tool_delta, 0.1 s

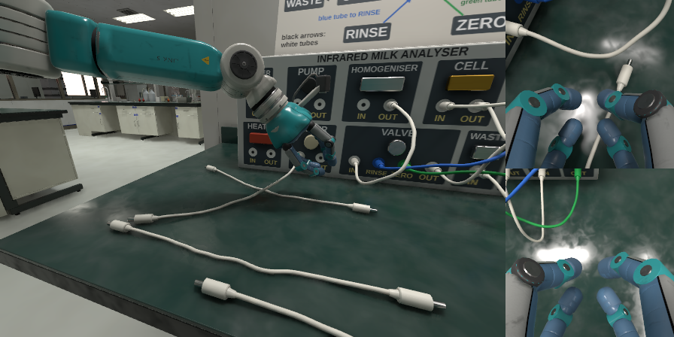R 469 -38 137, 18 82 54, 49 40 -77, 22, tips 0 -18 123, 18 0 123, 0 18 123, -18 0 123. L 129 116 369, 70 71 -2, 48 -50 -72, 22, tips 0 17 124, 18 0 123, 0 -18 123, -18 0 123. Base. Head 19 19. Camera 192, 0 33 95, 100 0 0

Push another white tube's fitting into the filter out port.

R500500500500500500501t500500500i500500500m500500500r500500500 L493504506492492512499t500499500i500500500m500500501r500500500
